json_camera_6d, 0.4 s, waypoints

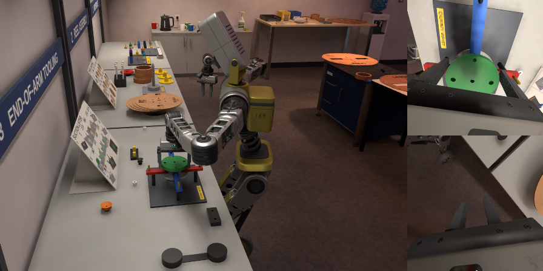R 19 -243 2102, -2 90 43, -94 -17 30, 35. L -122 125 1490, -2 90 43, -100 1 -7, 108. Base. Camera 877, 2 -90 -43
{"right": {"position": [0.019, -0.243, 2.102], "rotation": [-0.346, 0.399, -0.849, -0.938, -0.169, 0.303], "gripper": 0.035}, "left": {"position": [-0.122, 0.125, 1.490], "rotation": [0.070, 0.430, -0.900, -0.997, 0.012, -0.071], "gripper": 0.108}, "base": [0.000, 0.000, 0.000]}

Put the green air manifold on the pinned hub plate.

{"right": {"position": [0.019, -0.243, 2.102], "rotation": [-0.346, 0.399, -0.849, -0.938, -0.168, 0.303], "gripper": 0.035}, "left": {"position": [-0.122, 0.132, 1.494], "rotation": [0.070, 0.431, -0.900, -0.997, 0.012, -0.072], "gripper": 0.098}, "base": [0.000, 0.000, 0.000]}
